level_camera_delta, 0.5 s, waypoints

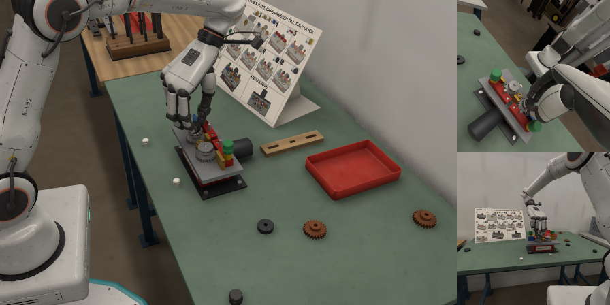R -84 630 886, 0 100 0, -70 0 -71, 16, tips 21 46 176, 34 84 178, 9 83 178, -14 57 91, -30 56 82. Base. Camera 755, 0 64 77, 100 0 0

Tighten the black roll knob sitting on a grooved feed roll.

R500500500500514500484t502523493i499490497m500489496r500501492l500502494 B500500500
